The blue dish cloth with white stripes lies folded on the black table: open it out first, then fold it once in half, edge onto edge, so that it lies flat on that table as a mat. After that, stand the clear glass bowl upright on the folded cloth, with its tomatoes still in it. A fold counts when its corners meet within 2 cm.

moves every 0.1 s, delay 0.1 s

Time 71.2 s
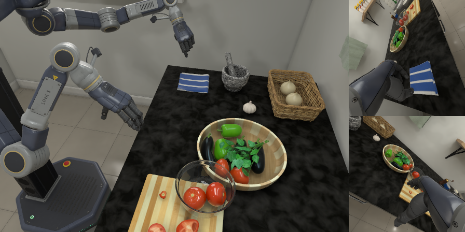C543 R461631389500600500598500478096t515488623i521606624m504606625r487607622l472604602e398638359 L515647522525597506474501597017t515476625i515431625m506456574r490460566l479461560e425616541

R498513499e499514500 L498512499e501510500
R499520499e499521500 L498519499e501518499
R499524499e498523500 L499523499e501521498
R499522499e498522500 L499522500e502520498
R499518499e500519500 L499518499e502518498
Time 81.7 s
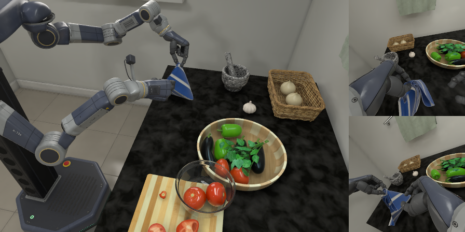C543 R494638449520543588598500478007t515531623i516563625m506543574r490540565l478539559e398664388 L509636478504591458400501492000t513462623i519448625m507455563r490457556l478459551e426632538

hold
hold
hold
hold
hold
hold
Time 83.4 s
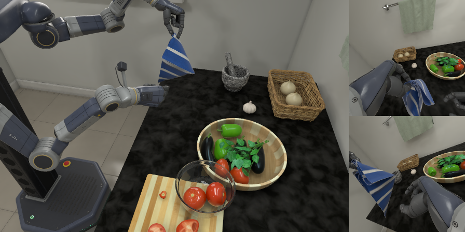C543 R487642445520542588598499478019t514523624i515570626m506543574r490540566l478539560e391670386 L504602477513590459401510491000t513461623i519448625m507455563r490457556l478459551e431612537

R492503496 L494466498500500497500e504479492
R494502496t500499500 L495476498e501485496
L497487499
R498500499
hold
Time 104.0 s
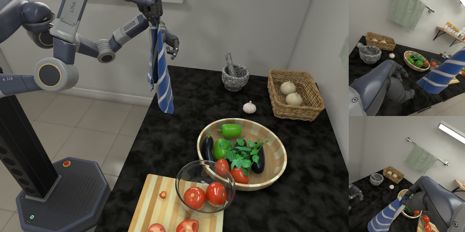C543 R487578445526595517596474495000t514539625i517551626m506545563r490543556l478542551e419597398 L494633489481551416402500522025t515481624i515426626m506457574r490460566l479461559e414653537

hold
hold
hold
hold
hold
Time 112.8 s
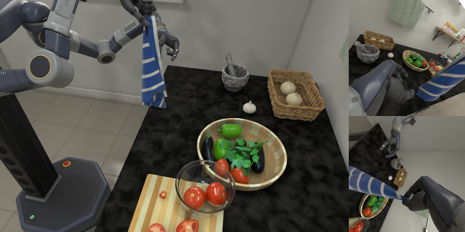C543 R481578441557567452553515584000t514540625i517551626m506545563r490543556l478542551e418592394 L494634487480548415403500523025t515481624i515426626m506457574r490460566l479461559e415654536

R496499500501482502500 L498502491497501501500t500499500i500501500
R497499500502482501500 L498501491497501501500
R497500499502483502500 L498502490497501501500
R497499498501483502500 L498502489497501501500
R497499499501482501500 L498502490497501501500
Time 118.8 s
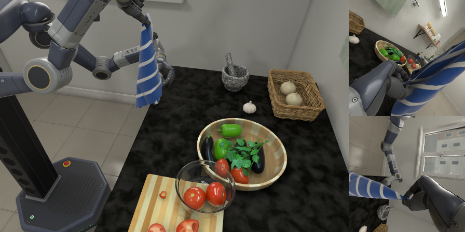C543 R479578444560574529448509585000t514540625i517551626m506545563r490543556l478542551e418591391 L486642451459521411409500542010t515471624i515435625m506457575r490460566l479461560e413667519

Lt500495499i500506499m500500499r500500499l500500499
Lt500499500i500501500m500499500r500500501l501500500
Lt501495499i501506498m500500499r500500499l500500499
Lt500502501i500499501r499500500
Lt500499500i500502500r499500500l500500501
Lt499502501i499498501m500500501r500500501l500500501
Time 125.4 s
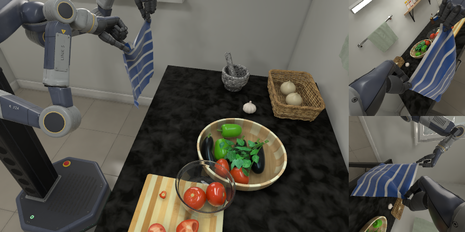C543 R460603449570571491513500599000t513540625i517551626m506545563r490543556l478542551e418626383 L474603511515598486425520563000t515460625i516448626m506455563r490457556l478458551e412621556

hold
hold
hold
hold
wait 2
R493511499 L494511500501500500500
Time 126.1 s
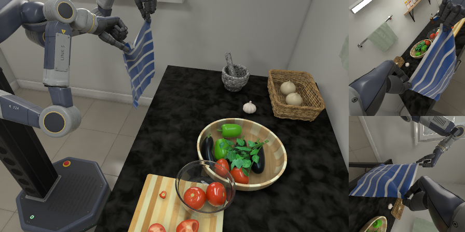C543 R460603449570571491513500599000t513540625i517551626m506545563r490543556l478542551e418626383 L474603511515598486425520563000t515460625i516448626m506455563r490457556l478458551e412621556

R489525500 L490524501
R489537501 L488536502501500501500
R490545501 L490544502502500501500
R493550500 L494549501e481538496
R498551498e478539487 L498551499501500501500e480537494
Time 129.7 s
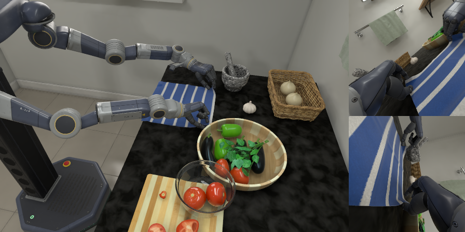C543 R533678433564574479555476580012t515528625i515565625m506544571r490540563l478540557e414641395 L547678495548580464437560549010t515470623i516434625m506456571r490460563l479461558e432644517

Rr500500502l500500502 Lt500504501r500500502
Rm500500501r500500502l500500501 Lt499505501r500500502
Rm500499501r500500501 Lm500501501
Lt499505502
Lt500506502
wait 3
R496498500 Lt499506501
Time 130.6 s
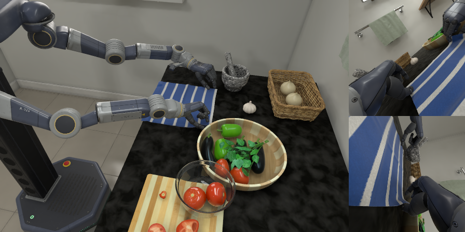C543 R533678433564574479555476580013t515527625i515567625m507543574r490540566l478539559e414641395 L547677495548580464437560549012t515471624i515433625m506457574r490460566l479461559e432644517

Lt499507501
hold
R498499499
hold
R497493500t500498500i500501500 L498496499t500509501i500499500
R495482501 L499486499t500510501
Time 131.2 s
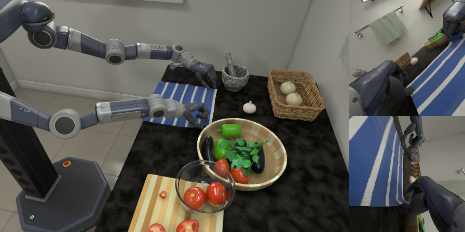C543 R532678433564574479555476580013t515527625i515567625m507543574r490540566l478539559e414641395 L547677495548580463437560549012t515472624i515433625m506457574r490460566l479461559e432644517

R491473503501502501500t500498500i500502500 L498476499500499501500t500510500i500498500
R484470504503505502500 L494470499501497502500t500500499i500498500
R481474503505509504500t500499500 L488473499502496505500t500496499e489506518
R483482501507512506500 L484481499503496507500t500494500
R487489500508514507500 L483489500503495507500t500496500
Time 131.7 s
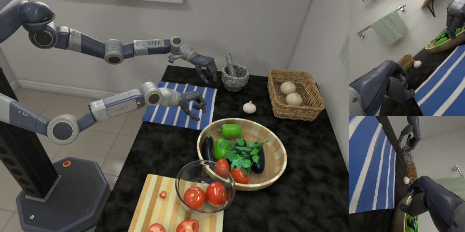C543 R527666435559577477561475575016t515525625i515569625m507543574r490540566l478539559e413643391 L545666495546583467433556548021t515479625i515431626m506457574r490460566l479461559e429646523

R489493501508514507500 L483493500503494508500
R490494501507514506500 L483494500503494508500
R490494500507514506500e503493506 L484494500503495508500
R490495500508514506500 L484495500504495508500
R491496500508514506500 L485495501504494508500
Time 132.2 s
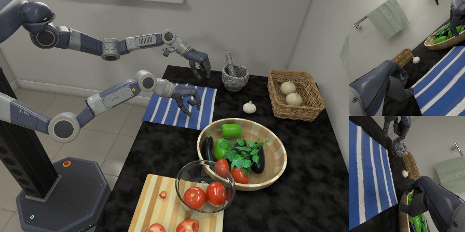C543 R520662435543587476581474552017t515525625i515569625m507543574r490540566l478539559e413643393 L536663496536590476421543543017t515476625i515431626m506457574r490460566l479461559e423647531

R490498501507514507500 L486497501503494508500
R489499502507514507500 L486498501503495508500
R489499501508514507500i500501500 L486499502504495508500
R488500501508513506500 L487500502504495508500
R488501501507513506500 L488501501504495508500
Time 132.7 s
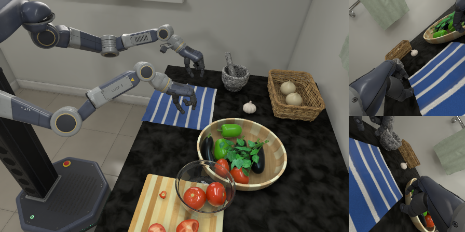C543 R515661436525595481595480524017t515524625i515569625m507543574r490540566l478539559e414640397 L528662498524596486411527537017t515476625i515431626m506457574r490460566l479461559e422645535

R489504501507514507500 L489502501504494508500
R489504501508514507500t501499500 L489504502504494508500t500501500i500499500
R489505501508514507500 L489505502503495508500
R489506500507513506500t500499500 L490506501503495507500
R490507500507512506500 L491507501503495507500e504493500
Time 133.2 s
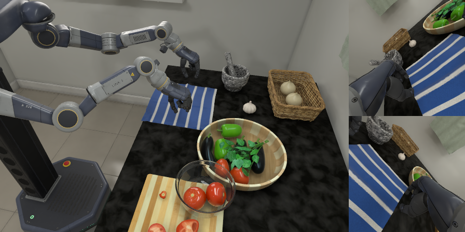C543 R509664437509599491599490496018t515524625i515569625m507543574r490540566l478539559e414639402 L522664500510599495405511528018t515476625i515430626m506457574r490460566l479461559e423643536

R491507500506511505500i500501500 L492506502503496506500
R493505500504508504500 L494505502503497505500
R495503500502505502500 L496503501502498503500
R497500500501502501500
hold
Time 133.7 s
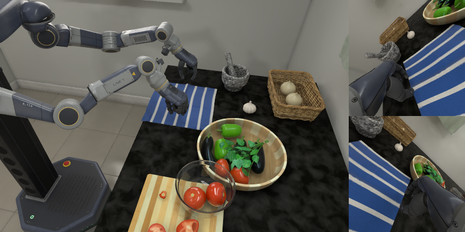C543 R505667438500600499598500479018t515523625i515570625m507543574r490540566l478539559e414639404 L519668501501600500402501522019t515477625i515430626m506457574r490460566l479461559e424640536

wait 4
R499499498
hold
hold
R499500499
hold
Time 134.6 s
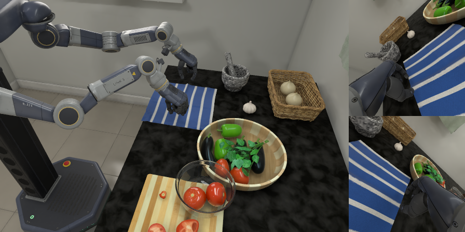C543 R505667438500600499598500478018t515523625i515570625m507543574r490540566l478539559e414638404 L519668501500600500402500521019t515477625i515430626m506457574r490460566l479461559e424640536

L498500499
R498507500501500499500 L498507500
R497516500 L498514501
R497519500 L498517501
R497518500 L499517500
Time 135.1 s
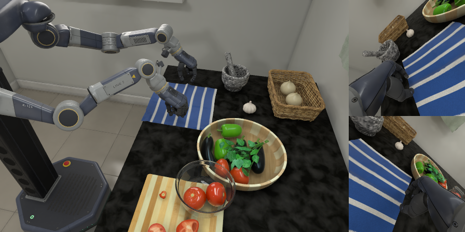C543 R505671438500600500598500478018t515523625i515570625m507543574r490540566l478539559e413641404 L518671501500600500402500521019t515477625i515430626m506457574r490460566l479461559e423642536

R498515500 L498515499
R498513499 L498512499
R498507499 L499507499
L499502500
hold
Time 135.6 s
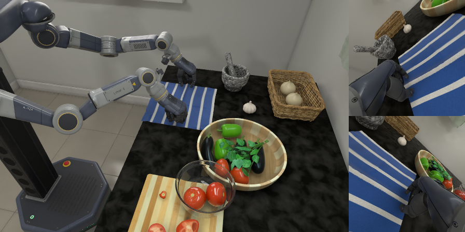C543 R504679439500600500598500478018t515523625i515570625m507543574r490540566l478539559e412644403 L518679501500600500402500521019t515477625i515430626m506457574r490460566l479461559e422646535

hold
R499500499
L499500499
R499501499 L499501499
R498502499 L499501499
R498502499t500505500i500497500 L498502499t500496500i500504500
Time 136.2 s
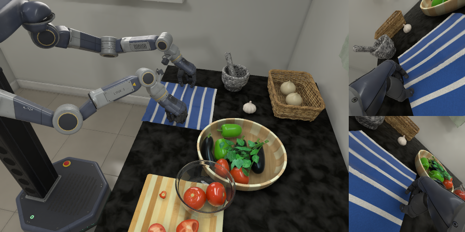C543 R504680438500600500598500478018t515523625i515570625m507543574r490540566l478539559e412644403 L518680502500600500402500521019t515477625i515430625m506457574r490460566l479461559e421646534

Ri499495500 Lt500494499i500505499r500500499
R499503499t500501500i499498500 Lt501487497i501512497m500500497r500500497l500500498
Rt501508498i501493498r500500499 Lt502482495i502517495
Rt501515496i502487496m500500497r500500497l501500497 L500502499m500500497r500500497l501500497
Rt502519495i503484495 Lt501491498i501508498m500500497r500500497
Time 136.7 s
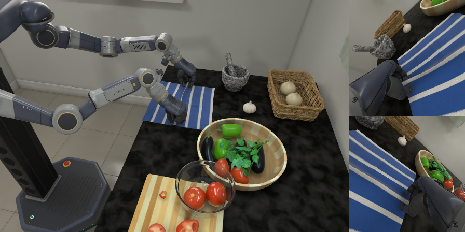C543 R504680439500600500598500478013t515527624i515566625m507543574r490540566l478539559e412644404 L518680502500600500402500521000t516464622i516442623m506457571r490460564l479461558e421647534

Rt501513496m500500497r500500497 L499501499t500497500i500502500m500500497r500500497l501499498
Rt500504499i500497500m500500497r500500497l501501498 Lt500499501i500500501m500500497r500500497l500500498
R499501499t500501500i499500501m500500497l501501498 L498502500t500501501i500499501m500500497r500500497l500500498
Rt500498501i499502501m500500497r500500497l500500498 Lt500502501i500498501m500500497l500500498
R499502499m500500497l500500498 Lt499503501i499498501m500499498r500499499l500499499
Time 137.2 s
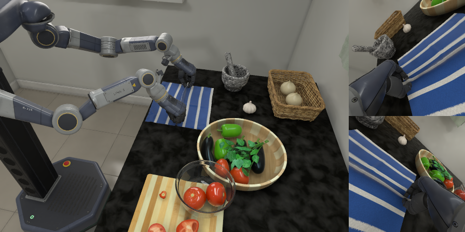C543 R504680438500600500598500478000t516540622i517555623m507543569r490540561l479540555e412644404 L518680501501600500402501521000t516460622i517445623m506457567r490460560l479460554e421647534

Rt499497502i499503502r500501498 L499502500500500501500t499504501i499497501m500499500r500498500
Rt500498501i500502501m500501499 Lt499503501i499498501m500500502r500499502l500500501
Rt500503499i500497499 Lt500497499i500503499
Rt501510497i502490497r499501499l500501500 Lt501491497i502509497m500500501r499500500
Rt501510497i502489497m500500498l500501499 Lt501489496i502510496m500499498r499499498l500499498
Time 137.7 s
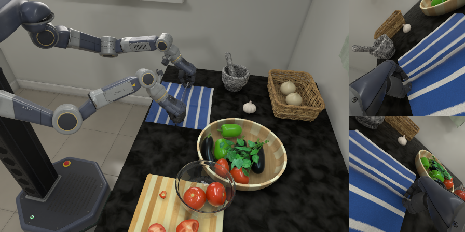C543 R504680438501600500598499478000t516540622i516556623m507544566r490541559l479540553e412644404 L518680501500600500402500522000t516461622i517445623m507456567r490459560l478460554e422647534

R498503499t501510497m500501498r500501498 Lm500500497
Rt501511496i502489496m500501498r500501498l500501498 Lm500500497r500499497
Rt501512496 Lm500500498l500499499
Rm500500499r500501499 Lr500499498
R498503500 Lm500499499l500500499
Ri501488495
hold
R498502500 L498500499
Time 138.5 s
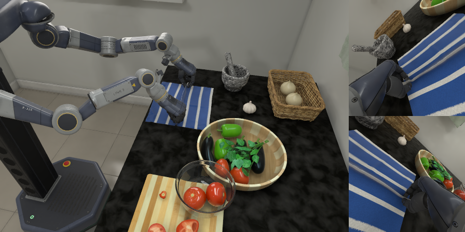C543 R504680438501600500598499478000t516541623i517555624m507545563r490543556l478542551e412644403 L518680501500600500402500522000t516461622i517446623m507455563r490457556l478458551e422647534

R497494501 L497491498
R496482503 L495480498
R492467504500499496500 L491466499499500496500
R487458503499497492500 L486457500498500492500
R482456502497496490500 L482455502498500489500
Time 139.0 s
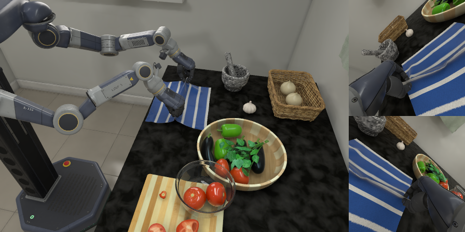C543 R503670440504600500598496479000t516541623i516555624m507545563r490543556l478542551e412644403 L516670501504600499402504521000t516461622i517446623m507455563r490457556l478458551e421645536

R480456503497496489500 L480456503498501489500e485501516
R477458504498497492500 L477459504498501492500e487497516
R473461505499497496500 L474461505499500495500e490495514
R471466505500498498500 L471466505e491495512
R471472505500498499500 L471472505499500499500e492495510
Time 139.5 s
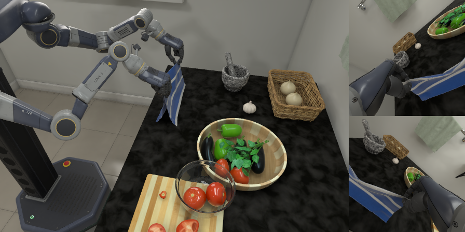C543 R491648442519598497597481486000t516541623i516555624m507545563r490543556l478542551e411647400 L504647504520598496404520521000t516461622i517446623m507455563r490457556l478458551e414645544

R476479505 L476479504e493496509
R482486503 L482486503
R490493501500500500500 L490493501
hold
R499500500
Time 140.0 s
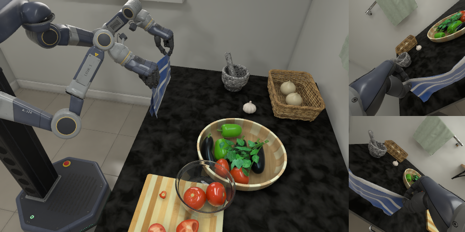C543 R481640444521598497597479487000t516541623i516555624m507545563r490543556l478542551e411647400 L495639506520598495404521521000t516461622i517446623m507455563r490457556l478458551e410643549

hold
hold
hold
hold
hold
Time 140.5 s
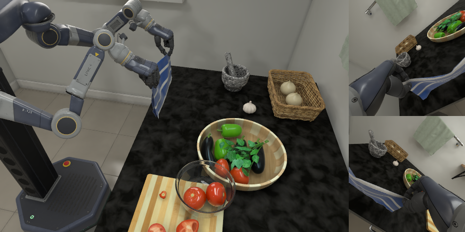C543 R481640445520598497597480487000t516541623i516555624m507545563r490543556l478542551e411646401 L495639506520598495404520521000t516461622i517446623m507455563r490457556l478458551e410643549

hold
hold
hold
hold
hold
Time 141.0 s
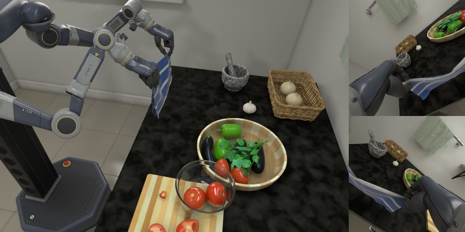C543 R482640445520598497597480487000t516541623i516555624m507545563r490543556l478542551e411646401 L495639506520598495404520521000t516461622i517446623m507455563r490457556l478458551e410643549

hold
hold
hold
hold
hold
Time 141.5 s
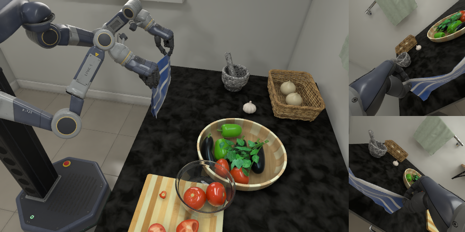C543 R482640445520598497597480487000t516541623i516555624m507545563r490543556l478542551e411646401 L495640506520598495404520521000t516461622i517446623m507455563r490457556l478458551e410643549

hold
hold
hold
hold
hold
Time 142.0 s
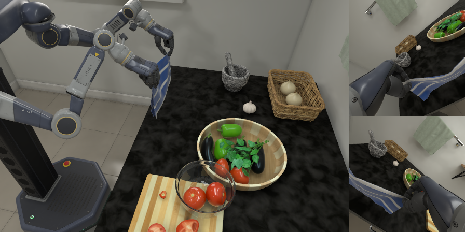C543 R482640445520598497597480487000t516541623i516555624m507545563r490543556l478542551e411646401 L495640506520598495404520521000t516461622i517446623m507455563r490457556l478458551e410643549

hold
hold
hold
hold
hold
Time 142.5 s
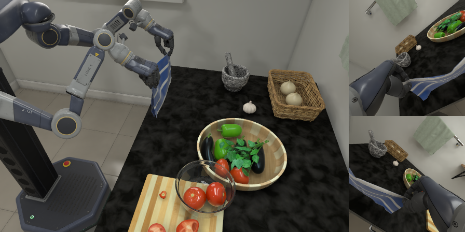C543 R482640445520598497597480487000t516541623i516555624m507545563r490543556l478542551e411646401 L495640506520598495404520521000t516461622i517446623m507455563r490457556l478458551e410643549

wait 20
R487499501 L487499502501500500500
R474500503500500501500 L475500505501500501500
R463503506500500502500 L464502508
R457506507500500502500 L457506510501500502500e472514508
R455513507500500502500 L456514510e467519506
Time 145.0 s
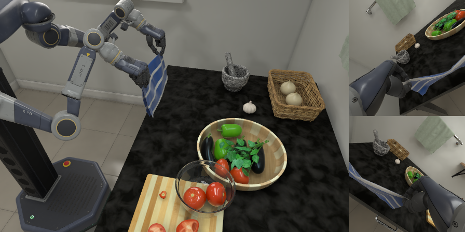C543 R470641447519598498597481487000t516541623i516555624m507545563r490543556l478542551e409650401 L483641509519598496404519521000t516461622i517446623m507455563r490457556l478458551e404647551

R458521507e486520499 L459522508e463526499
R468532506e482524495 L468532506e462533490
R481540503e479526491 L480539503e464534483
R501542498500500499500 L501541498500500500500e477529480
R520538495500500498500 L520538495499500498500e491521480
